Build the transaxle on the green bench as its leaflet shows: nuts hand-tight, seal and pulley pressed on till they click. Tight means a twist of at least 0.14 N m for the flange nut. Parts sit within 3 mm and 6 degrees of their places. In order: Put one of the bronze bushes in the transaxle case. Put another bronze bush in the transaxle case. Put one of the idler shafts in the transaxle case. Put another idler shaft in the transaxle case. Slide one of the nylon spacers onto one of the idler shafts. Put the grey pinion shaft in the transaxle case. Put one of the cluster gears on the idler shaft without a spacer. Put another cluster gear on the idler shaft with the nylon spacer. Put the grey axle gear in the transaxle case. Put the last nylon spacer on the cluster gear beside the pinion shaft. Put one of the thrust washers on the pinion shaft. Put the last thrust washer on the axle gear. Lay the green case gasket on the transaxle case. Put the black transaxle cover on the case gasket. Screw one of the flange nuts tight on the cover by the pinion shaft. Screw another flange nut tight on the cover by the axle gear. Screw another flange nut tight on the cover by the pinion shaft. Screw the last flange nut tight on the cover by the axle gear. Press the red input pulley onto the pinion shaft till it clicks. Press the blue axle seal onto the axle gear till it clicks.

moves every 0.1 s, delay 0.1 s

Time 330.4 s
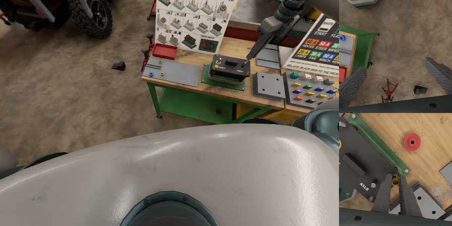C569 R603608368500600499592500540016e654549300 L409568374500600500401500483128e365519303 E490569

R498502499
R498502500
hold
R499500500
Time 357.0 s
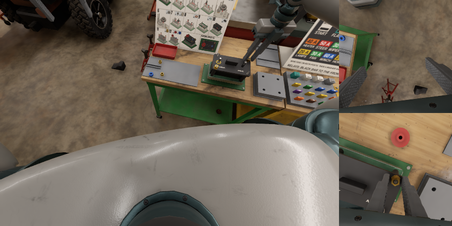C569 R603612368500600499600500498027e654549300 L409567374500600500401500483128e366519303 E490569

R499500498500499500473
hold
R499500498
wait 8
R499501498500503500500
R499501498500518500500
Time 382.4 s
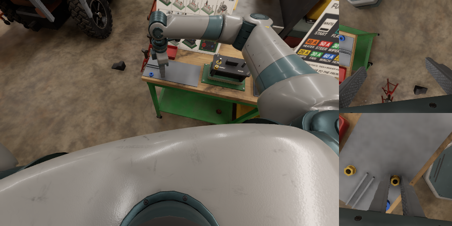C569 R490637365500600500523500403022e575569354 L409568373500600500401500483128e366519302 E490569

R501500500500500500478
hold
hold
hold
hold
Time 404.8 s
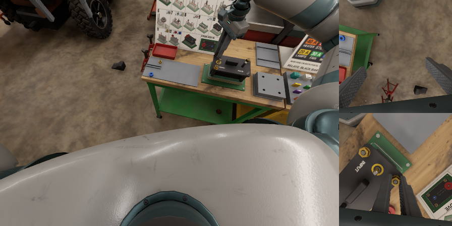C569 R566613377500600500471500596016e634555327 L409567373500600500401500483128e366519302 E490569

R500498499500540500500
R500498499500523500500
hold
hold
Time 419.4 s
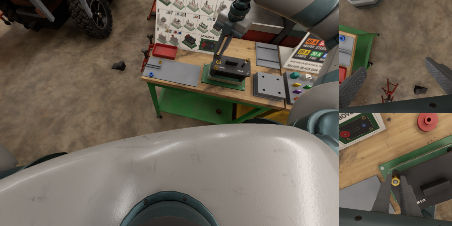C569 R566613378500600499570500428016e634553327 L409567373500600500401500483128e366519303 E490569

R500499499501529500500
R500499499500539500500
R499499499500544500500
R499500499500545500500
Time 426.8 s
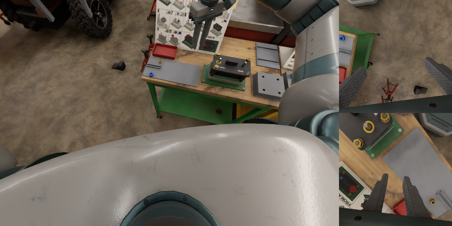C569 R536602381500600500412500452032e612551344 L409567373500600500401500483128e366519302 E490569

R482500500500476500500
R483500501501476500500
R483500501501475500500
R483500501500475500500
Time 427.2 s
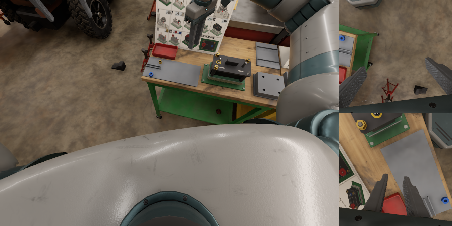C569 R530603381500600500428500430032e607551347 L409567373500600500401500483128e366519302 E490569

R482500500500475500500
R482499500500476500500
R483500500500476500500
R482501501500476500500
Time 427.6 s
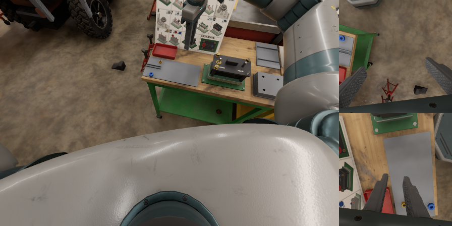C569 R525603382500600500451500413032e602551349 L409567373500600500401500483128e366519302 E490569

R481504502500475501500
R480506502500475501500
R480507503501475501500
R480507503501475500500e480501507
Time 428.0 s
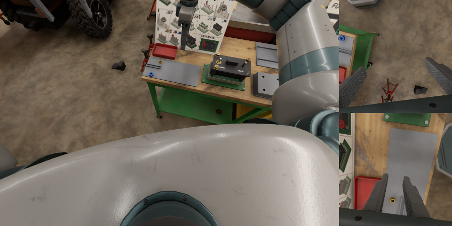C569 R517605383500600499480499402032e595552352 L409567373500600500401500483128e366519302 E490569

R479507503501475500500
R479507504500475500500
R479507504500474500500
R480507504500474500500
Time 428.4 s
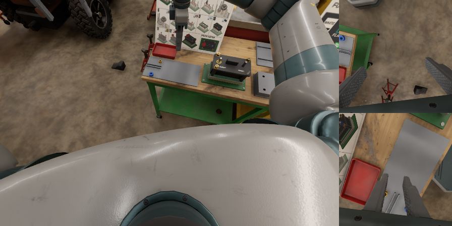C569 R511607384500600500505500400032e591551353 L409567373500600500401500483128e366518302 E490569

R480507503501474500500
R480507503501475500500
R480507502500475501500
R480508502500475501500
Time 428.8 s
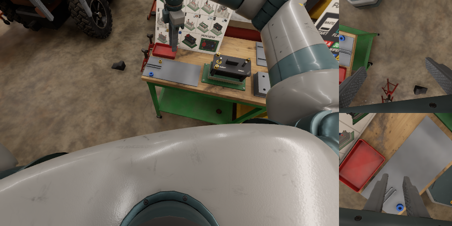C569 R505609386500600500534500406032e584552355 L409567373500600500401500483128e366518302 E490569

R480508502500475500500
R480507503501475500500
R480507503501475500500
R480507503500475501500e479500503
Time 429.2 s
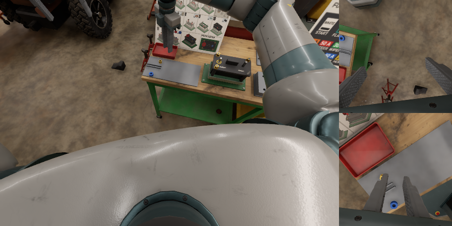C569 R498612387500600500559499419032e578554356 L409567373500600500401500483128e366518302 E490569

R481507503500476501500
R486504502500483500500
R493502500501490500500
hold
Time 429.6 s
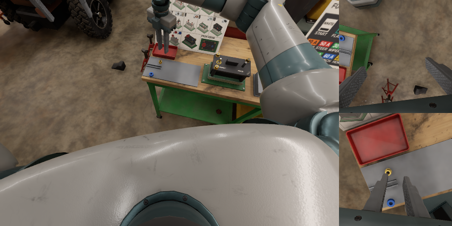C569 R492615388500600499577499437032e571554357 L409567373500600500401500483128e366519302 E490569

hold
hold
hold
hold
hold
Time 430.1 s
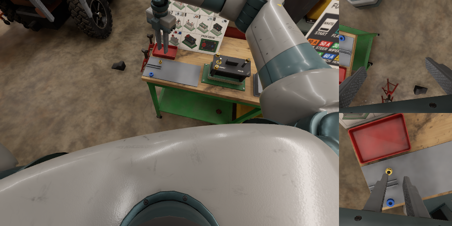C569 R492615388500600500578500437032e571554357 L409567373500600500401500483128e366519302 E490569

hold
R502499499
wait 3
R495502501500492500500
R489505501500485500500
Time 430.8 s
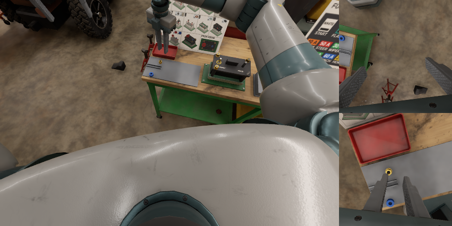C569 R492615388500600500578500437032e571554357 L409567373500600500401500483128e366519302 E490569

R488512501500481500500
R491517500500481500500
R494522499500483500500
R496524499500484500500
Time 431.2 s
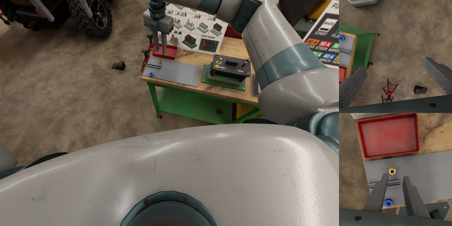C569 R489618388500600500588500452032e568556357 L409567373500600500401500483128e366519302 E490569

R496525499500485501500
R496524499500485501500
R497516499
R499509499501494500500
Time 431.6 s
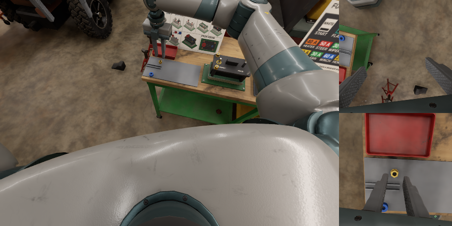C569 R487626388500600499595500468032e566560357 L409567373500600500401500483128e366519302 E490569

R500502499
hold
R501499499500500500500
hold
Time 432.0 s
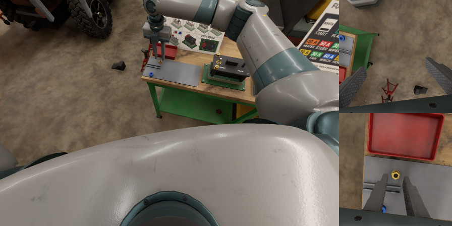C569 R487629388500600500596500473032e566561357 L409567373500600500401500483128e366519302 E490569

hold
R501505499500501500500
R501510500500502500500
R502515500500503500500
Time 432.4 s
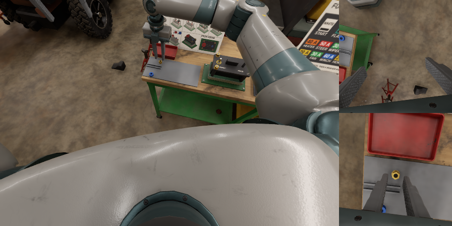C569 R487629388500600500596500473032e566562357 L409567373500600500401500483128e366519302 E490569

R503516501500503500496
R503514501
R502510501
R501507500
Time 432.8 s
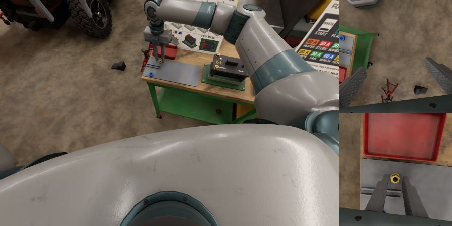C569 R487635389500600500595499470028e566565356 L409567373500600500401500483128e366519302 E490569

R500505500
hold
hold
hold
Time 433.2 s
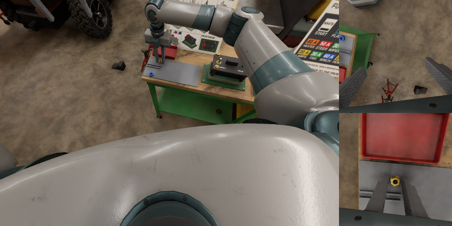C569 R487637389500600500595500470028e565566356 L409567373500600500401500483128e366519302 E490569

hold
R501499499500500501494
hold
hold
hold
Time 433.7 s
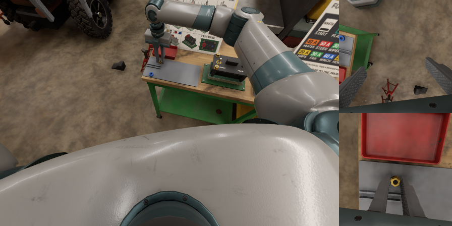C569 R487637389500600500595500470022e566566356 L409567373500600500401500483128e366519302 E490569

R501499498
hold
R501500498500500500478
hold
hold
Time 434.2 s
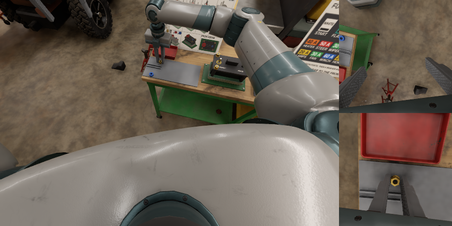C569 R487637389500600499595500470021e566566356 L409567373500600500401500483128e366519302 E490569

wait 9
R501492499
R502483499
R507470496501498500500e506482503
R513460492500495500500
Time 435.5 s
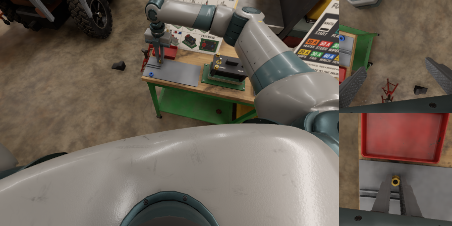C569 R487635389500600499595500470016e566565356 L409567373500600500401500483128e366519302 E490569

R518453490500493500500
R522451491500492500500
R523451490499491500500
R526453489499491499500
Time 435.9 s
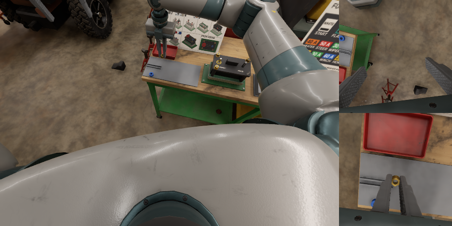C569 R492622387500600500597501476016e572557357 L409567373500600500401500483128e366519302 E490569

R536463484499490499500
R549473479500488500500
R559481476500486500500e558491486
R563484474499486500500
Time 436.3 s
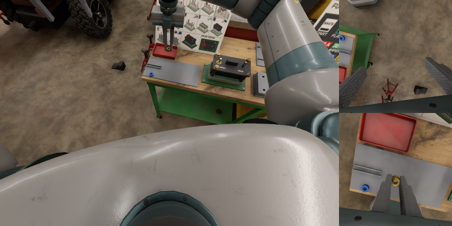C569 R502609382500600500599500487016e583551355 L409567373500600500401500483128e366519302 E490569

R563485474499486500500
R563486473499486499500
R563486474499485499500
R562486474499485499500
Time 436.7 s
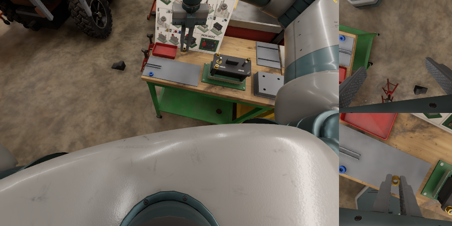C569 R522603374499600501600501503016e603548349 L409566373500600500401500483128e366518302 E490569

R561490475499486500500
R559494476499487500500e551496466
R558498477499487500500
R557500477499487499500
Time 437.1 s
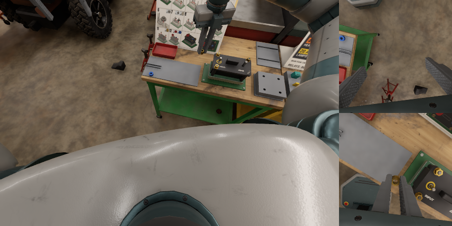C569 R542600366500600500598500520016e621547338 L409566373500600500401500483128e366518302 E490569

R557501477500487500500
R557501478500488500500
R558501480500488500500
R557501481499488499500
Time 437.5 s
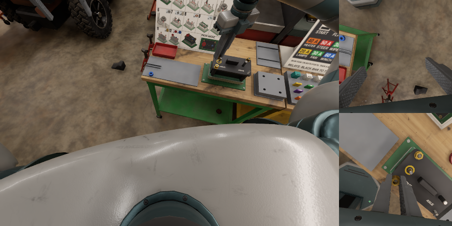C569 R560600359499600500594500534016e637546324 L409566373500600500401500483128e366518302 E490569

R558501481499487499500
R558501480500487499500e534495448
R558500480500487500500
R557500480500488500500
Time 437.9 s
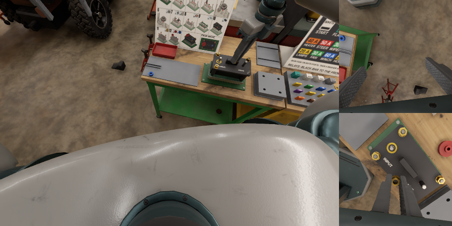C569 R579601353500600500588500547016e650547308 L409566374500600500401500483128e366518303 E490569

R548506483500489500500
R535512486500491499500
R520513491500494499500
R509510495
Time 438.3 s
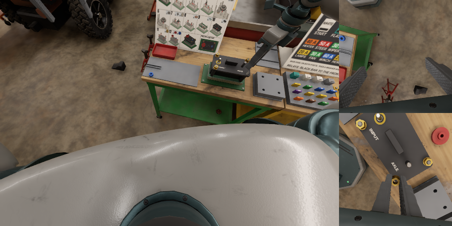C569 R595604348499600500582501558016e658546291 L409568374500600500401500483128e365519303 E490569

R503506498
R501504499
R501504499
R500504498
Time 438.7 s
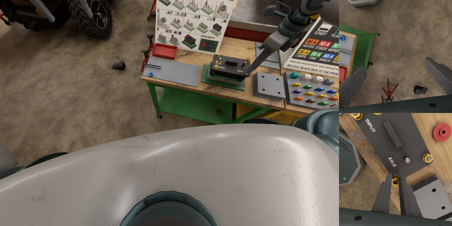C569 R598607347500600499580500560016e659546288 L409568374500600500401500483128e366519303 E490569

hold
hold
R499499499
hold
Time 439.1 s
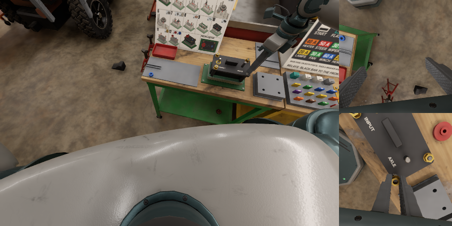C569 R598608347500600499580500560016e659547288 L409568374500600500401500483128e366519303 E490569

hold
hold
hold
R498498499
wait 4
R499500499
R499501499
R499502499
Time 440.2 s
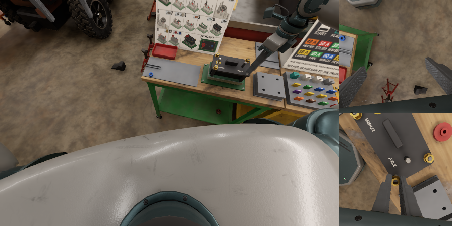C569 R598608347500600500580500560016e659547288 L409568374500600500401500483128e366519303 E490569

R499502499
hold
R499500499
hold
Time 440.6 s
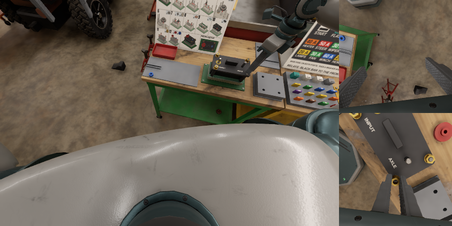C569 R598609347500600499580500560016e659547288 L409568374500600500401500483128e366519303 E490569

hold
R499500499
R499500500
R499501500
R499501500
R499502499
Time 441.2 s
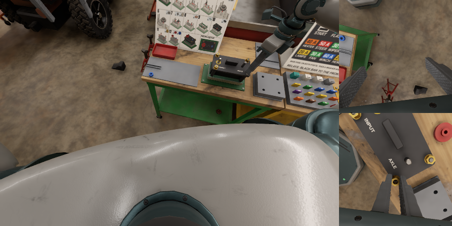C569 R598610347500600499580500560016e659547289 L409568374500600500401500483128e366519303 E490569

R500502499
R500503498
hold
hold
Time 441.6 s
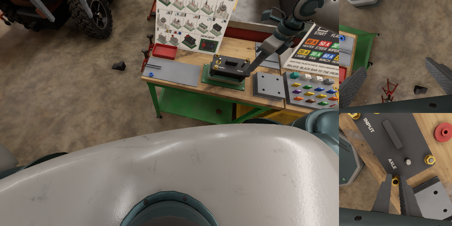C569 R598611347500600500580500560016e659547289 L409568374500600500401500483128e366519303 E490569

R499500499
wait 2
R499500499
R499501499
R499502499
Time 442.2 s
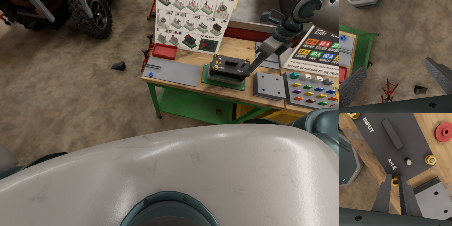C569 R598611347500600500580500560016e659547289 L409568374500600500401500483128e366519303 E490569

R499502499
R499502499
R499502499
hold
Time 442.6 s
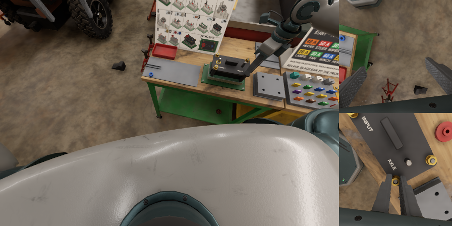C569 R598612347500600499580500560016e659547289 L409568374500600500401500483128e365519303 E490569

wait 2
R499501498500515500500
R499501498500530500500
R499501499500542500500
R499501499500547500500
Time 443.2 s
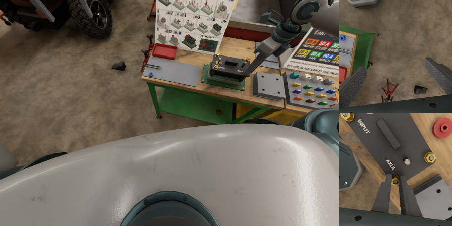C569 R598612347500600500587500549016e659547289 L409568374500600500401500483128e366519303 E490569

R499501498500548500500
R498500498500549500500
R498500498500549500500
R498500498500549500500
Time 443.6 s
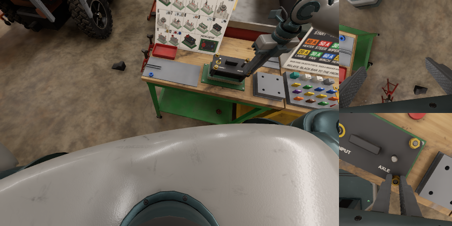C569 R598612347500600500600500492016e659548288 L409568374500600500401500483128e366519303 E490569

R498500499500549500500
R498500499500549500500
R498500499500548500500
R498500499500548500500
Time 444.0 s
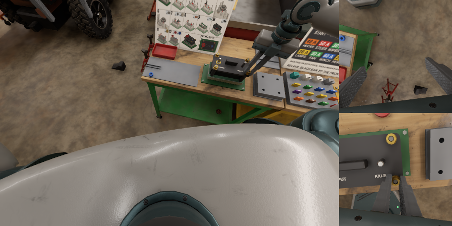C569 R598612347500600500585500447016e659548288 L409568374500600500401500483128e365519303 E490569

R498500499500548500500
R498500499500549500500
R497500499500549500500
R497500499500549500500
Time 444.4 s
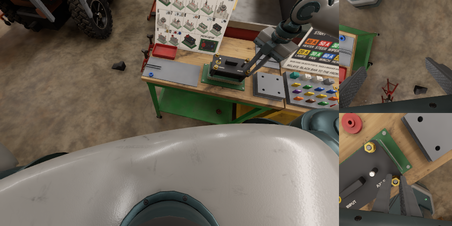C569 R598612348500600500546500411016e659548288 L409568374500600500401500483128e365519303 E490569

R497500499500549500500
R497500499500549500500e499498503 Le502501502
R497500499500549500500
R497500499500548500500
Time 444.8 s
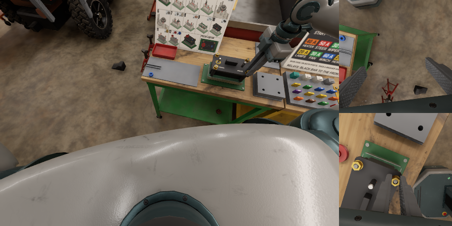C569 R598612348500600500493500400016e659548289 L409568374500600500401500483128e365519303 E490569

R497500499500548500500
R498500499500548500500
R498500500500549500500
R498499500500549500500
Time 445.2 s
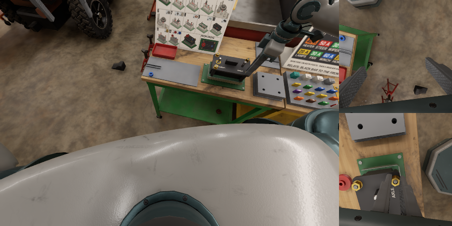C569 R598612347500600500437500422016e659547289 L409567374500600500401500483128e365519303 E490569

R498499500500549500500
R498499500501549500500
R498499500501549500500
R498499500501549500500
